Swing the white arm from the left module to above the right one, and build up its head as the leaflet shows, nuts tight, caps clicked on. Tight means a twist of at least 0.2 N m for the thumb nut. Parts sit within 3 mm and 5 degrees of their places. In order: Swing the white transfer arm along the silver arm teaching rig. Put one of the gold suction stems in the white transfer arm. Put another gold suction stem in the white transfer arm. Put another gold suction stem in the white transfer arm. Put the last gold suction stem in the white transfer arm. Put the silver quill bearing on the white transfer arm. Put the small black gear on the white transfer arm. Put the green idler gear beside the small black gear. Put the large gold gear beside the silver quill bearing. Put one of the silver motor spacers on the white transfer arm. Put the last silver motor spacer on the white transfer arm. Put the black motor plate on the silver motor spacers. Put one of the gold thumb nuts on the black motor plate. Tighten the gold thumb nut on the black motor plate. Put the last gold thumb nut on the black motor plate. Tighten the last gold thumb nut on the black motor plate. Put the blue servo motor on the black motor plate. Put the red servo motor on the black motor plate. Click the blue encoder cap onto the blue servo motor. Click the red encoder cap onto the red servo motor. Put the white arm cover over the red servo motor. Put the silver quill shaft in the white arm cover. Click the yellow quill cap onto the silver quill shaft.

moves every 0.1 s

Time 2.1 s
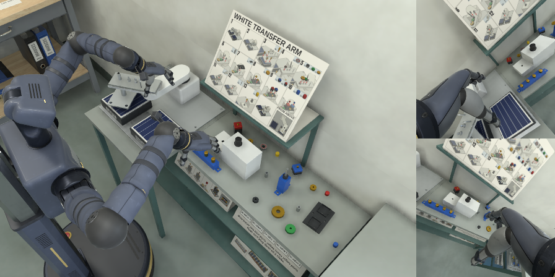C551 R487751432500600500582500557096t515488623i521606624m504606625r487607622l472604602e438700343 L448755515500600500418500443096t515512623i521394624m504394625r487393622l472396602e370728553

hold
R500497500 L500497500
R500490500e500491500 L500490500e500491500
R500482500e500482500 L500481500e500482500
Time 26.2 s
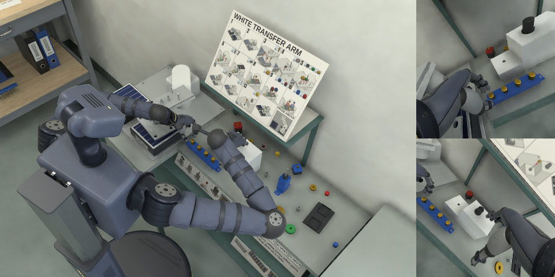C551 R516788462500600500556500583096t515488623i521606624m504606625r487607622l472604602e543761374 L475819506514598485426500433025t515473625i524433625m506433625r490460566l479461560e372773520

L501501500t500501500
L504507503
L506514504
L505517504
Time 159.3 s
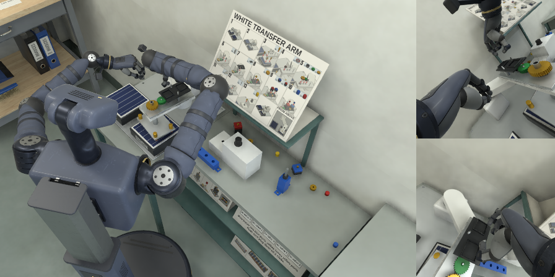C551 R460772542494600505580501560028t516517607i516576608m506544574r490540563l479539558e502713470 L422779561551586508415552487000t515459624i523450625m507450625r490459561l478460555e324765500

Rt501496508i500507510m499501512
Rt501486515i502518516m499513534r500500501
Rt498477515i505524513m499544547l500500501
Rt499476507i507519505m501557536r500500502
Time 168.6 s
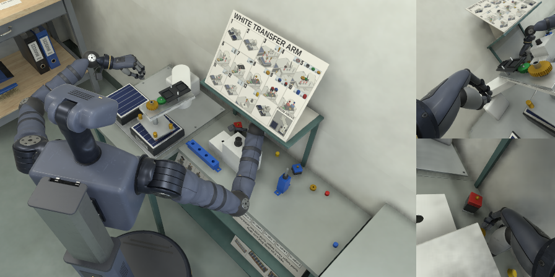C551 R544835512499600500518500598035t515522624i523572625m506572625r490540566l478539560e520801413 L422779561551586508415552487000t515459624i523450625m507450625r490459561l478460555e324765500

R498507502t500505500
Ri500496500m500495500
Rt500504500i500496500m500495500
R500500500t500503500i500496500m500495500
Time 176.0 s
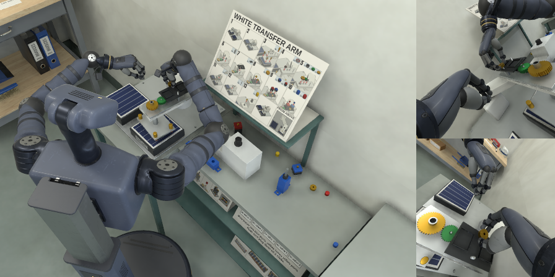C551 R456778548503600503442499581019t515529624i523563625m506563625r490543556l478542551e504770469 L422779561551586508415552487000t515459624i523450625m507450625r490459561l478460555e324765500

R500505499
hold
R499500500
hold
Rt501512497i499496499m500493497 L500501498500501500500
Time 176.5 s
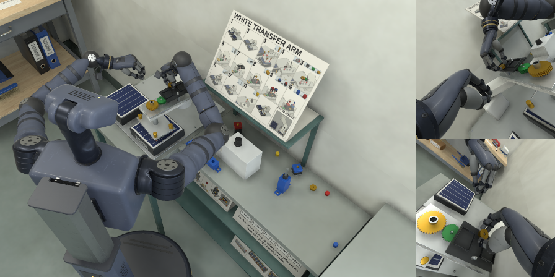C551 R456780548503600503442500581019t515529624i523563625m506563625r490543556l478542551e504770468 L422779560551586508415552487000t515459624i523450625m507450625r490459561l478460555e324765500

Rt500504499i500499500m500498499 L499506492500507499500
Rt500499500i500501500m500501500 L498511484500513498500
Rt500498500i500502500m500502500 L498515479500517496500
Rt500497500i500504500m500503500 L498515477500518496500
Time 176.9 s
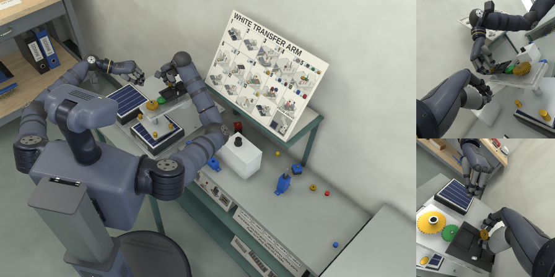C551 R456780548503600503442500581023t515526624i523565625m506565625r490543556l478542551e504770468 L422784553555584498417555503000t515459624i523450625m507450625r490459561l478460555e325770499

R500496500t500497500i500504500m500504500 L499516477500519496500
R500492500500498500500t500502500i500496500m500496500r500497510l501497509 L499516477499519496500
R501490500498486501500t500501500i500496500m500495500 L500516477499518497500
R502492501497473502500i500496500 L501516478499515497500
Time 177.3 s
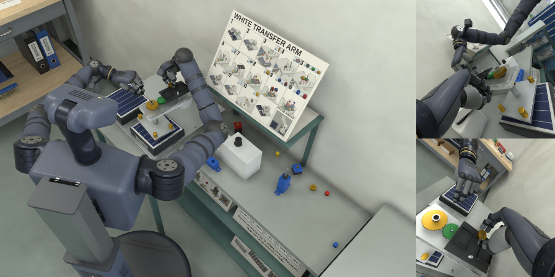C551 R456777548502600501431501572021t515526624i523563625m506563625r490540565l479539559e503768470 L421791543557581483423559525000t515459624i523450625m507450625r490459561l478460555e330775498

R501495501498467502500t500505499m500499499 L504513481499510498500e505505499
R500498500499465501500t501511498i500497499m500497499r500501499l500501499 L506510485499505499500
R500499500499465500500t500505500i500498500m500499500r500500501l500501500 L507506488
R500501500500468500500t500498500i500501500m500501500r500500501 L507504490500501500500
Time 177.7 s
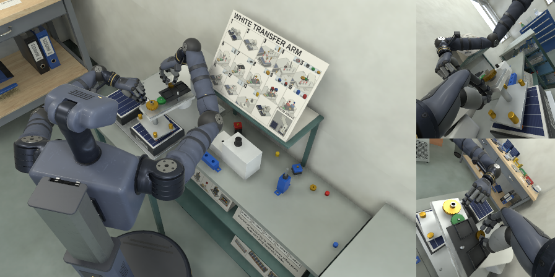C551 R456776548500600500404500529012t515533624i523561625m506561625r490540566l479540559e498761475 L424795536557579478426561529000t515459624i523450625m507450625r490459561l478460555e331777497

R500505500500480500500t500503499i500498499m500498499r500500499l500500499 L505502492
R500508500500497500500t500500501i500500501m500500501r499500500l500499500e502500499 L505501494
R501506500500523500500t500504499i500498500m500498500r500500499 L504500495
R502505499500545500500t501510497i499496499m500496499r500501498l500500498
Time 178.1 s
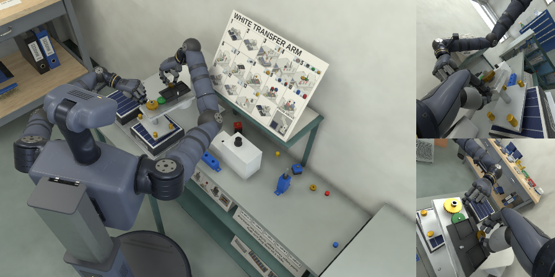C551 R456777548501600500408501540011t514534623i524560625m506560625r490540565l479539559e498760475 L425795535557579478426561529000t514461624i522454624m507450625r490459561l478460555e330778497

R501505499500556500500t502514495i499493497m500493497r500500497l501500497
R500504498500558500500t503512497i499494498r500500497l501501497 Lt501495498i501497501
R499504498501559501500t503513496r500500497l501501498
R499504498501561501500r500500497l501501498 Lt501496498
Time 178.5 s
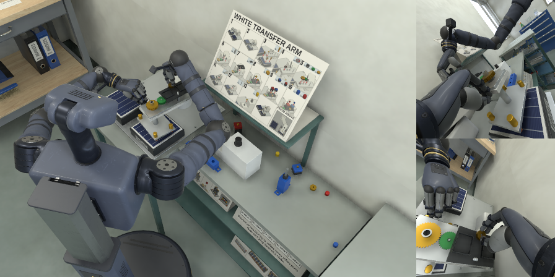C551 R456777548500600500469500595009t512535623i523558624m506561625r490540561l479540555e505767469 L425795535557579478426561530000t514461624i522454623m507451625r490459561l478460555e330778497

R499504499500560500500t504511497m500494498r500500497l500500498 Li502497502
R499504499500557500500t504509498i499497499m500494498r500500497l500500498e477496513
R498504499500557500500t504507498m500495498l500500498e473487517
R498505499500559500500t504506499i500498500m500496499r500501498l500501498e474469520
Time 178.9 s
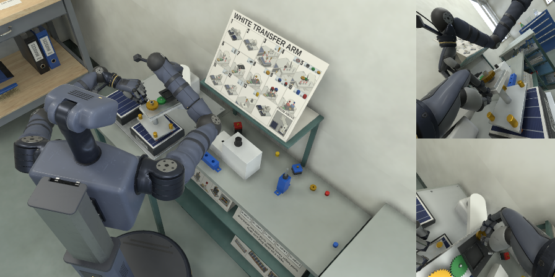C551 R456777548500600499551501586009t511536623i523558624m506561625r490540558l479540553e497765474 L425795535557579478426561530000t514462624i523455624m507451625r490459561l478460555e331778497

R498505499500558500500t504504499i500499500e474457520 Li501495501
R498505499500554499500t504503500m500497499r499501499l500501499e475443517
R498505499500546499500t504500500i500501500m500498499r499501500l500500501e475444513 Lt501496499i502494502
R499504500500527500500t504499501r500501502e482467506 Le500502499
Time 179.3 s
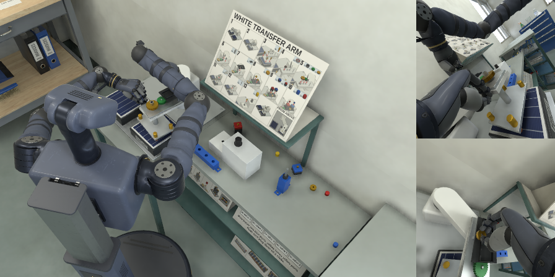C551 R456777548501600500595499531009t512536623i524559624m506562626r490542557l478541552e487743481 L425795535557579478426561530000t514462624i522454623m507451625r490459561l478460555e330778497

R500504500500510501500t504498501m500498499r500500503l501499503e494490501
Rt503500500m500497498 Lt500496499
R500504500501500500500t503501500m500497499
Ri500499500m500497499
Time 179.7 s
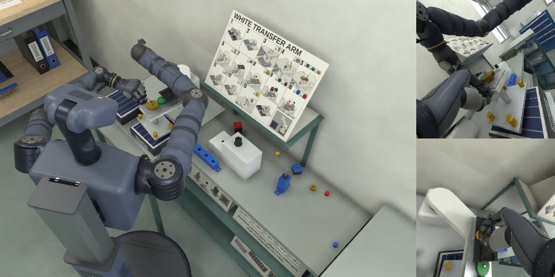C551 R456777548500600500596500527010t513536623i524559624m506562625r490541560l479540555e485739482 L425795535557579478426561530000t513462624i523455623m507451625r490459561l478460555e331779497

Rt503505499i500498500m500495499r500501498l500501499
R499502501500493500500l500501498e506497498
R499498501500470500500t503504499r500501497e528481491 Li502494502
R500496501500449501500t503502500i500499500m500497499l500501498e549479482 Lt500497499
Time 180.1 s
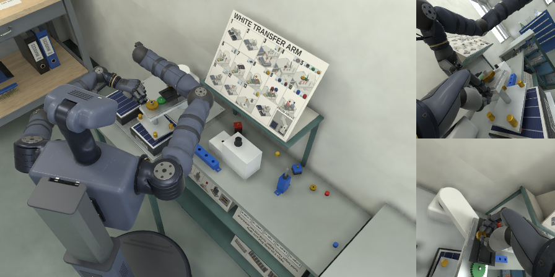C551 R456777548501600499584500554009t514535623i524558625m507562626r490542558l479541553e490736480 L425795535557579478426561530000t513462624i523454623m507451625r490459561l478460555e331779497

R500496499500441501500t502501500i500501500r500500499l500500499
R500498498500440501500t500497501i500503501m500500499r500499504l501499503
R500500498500441501500r500498509l501498508
R500500499500443501500
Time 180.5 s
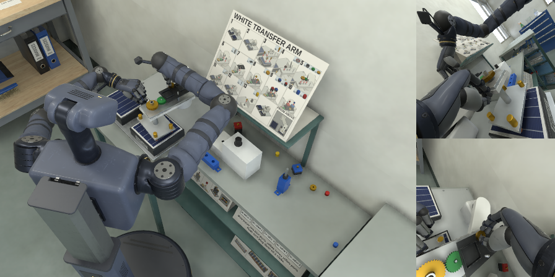C551 R456776548501600499513501599011t515534624i524560625m507561625r490541564l479540557e510736471 L425795535557579478426561530000t513462624i523454623m507451625r490459561l478460555e331778496

R500499499501447501500l500499504
R500499499501451502500
R501499499500453502500
R501499499500453501500
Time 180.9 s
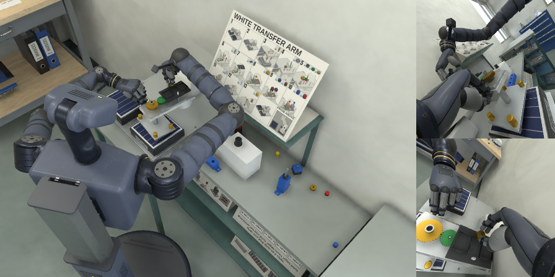C551 R456776548501600499444501583012t515533624i524560625m507561625r490540566l479539560e517741466 L425795535557579478426561530000t513462624i523455623m507451625r490459561l478460555e331778496

R500500499501453501500
R500504499501452501500
R501507500500451501500
R500507499
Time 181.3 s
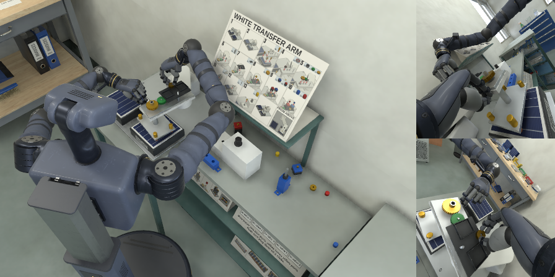C551 R456777548499600500405499530012t515533624i524560625m506559624r490540566l479539560e508746472 L425795535557579478426561530000t513462624i523455623m507451625r490459561l478460555e331778496

R500506499500511500500t500499500m500501501e510499494
R501506499500539499500m500502502
R502506498500547499500
R501506498500547500500t502501500m500502502
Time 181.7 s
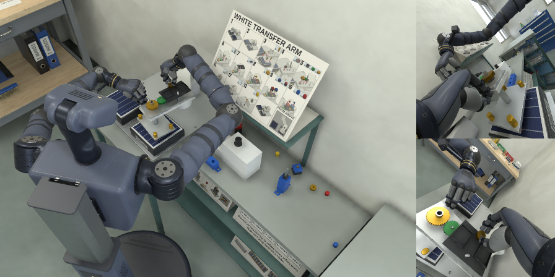C551 R456777548500600500432500573013t514532624i524560625m506560624r490540566l479539560e515744467 L425795535557579478426561530000t513462624i523455623m507451625r490459561l478460555e331778497

R501506498500546500500m500502502e510484493
R501506498500545500500m500503503e503481497
R502506498500545500500t502500500 Le498500500
R502506499499549500500t502500500
